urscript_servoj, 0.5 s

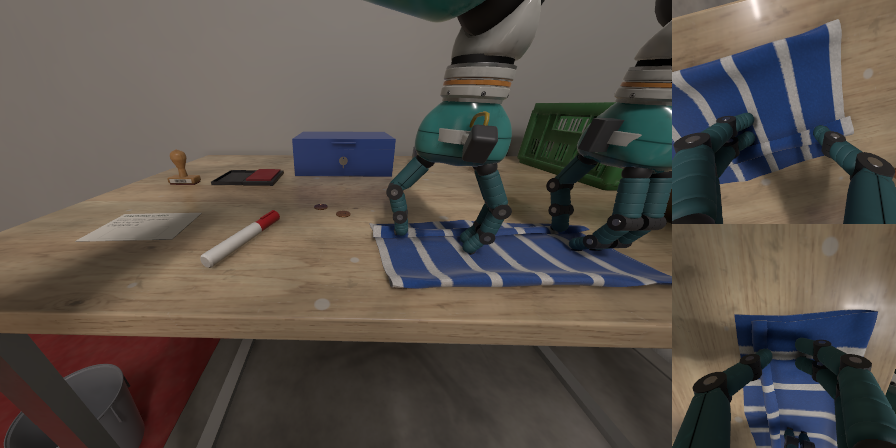R joints -60 147 55 96 -70 53 37, 480 -298 21, 9 0 -100, -99 -5 -9, 25, tips 0 -22 145, 12 20 146, -12 20 146. L joints 105 10 -82 63 -88 84 147, 473 -117 21, 2 5 -100, 28 96 5, 65, tips 0 42 146, 12 -41 147, -12 -40 147. Torso joints 465. Camera 199 2 165, 90 2 -44, 3 -100 0
servoj([-1.0531, 2.5668, 0.9619, 1.6771, -1.2263, 0.9234, 0.6515]) # right
rq_move(205) # right
set_thumb([0.000, -0.022, 0.145]) # right
set_index([0.012, 0.020, 0.146]) # right
set_middle([-0.012, 0.020, 0.146]) # right
servoj([1.8374, 0.1804, -1.4380, 1.0912, -1.5291, 1.4695, 2.5728]) # left
rq_move(124) # left
set_thumb([0.000, 0.042, 0.146]) # left
set_index([0.012, -0.041, 0.147]) # left
set_middle([-0.012, -0.040, 0.147]) # left
set_torso([0.465])

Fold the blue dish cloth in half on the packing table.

servoj([-1.0636, 2.5656, 0.9781, 1.6727, -1.2550, 0.9090, 0.6669]) # right
servoj([1.8446, 0.1589, -1.4435, 1.0390, -1.5304, 1.4806, 2.5444]) # left
rq_move(123) # left
set_thumb([0.000, 0.041, 0.146]) # left
set_index([0.012, -0.040, 0.147]) # left
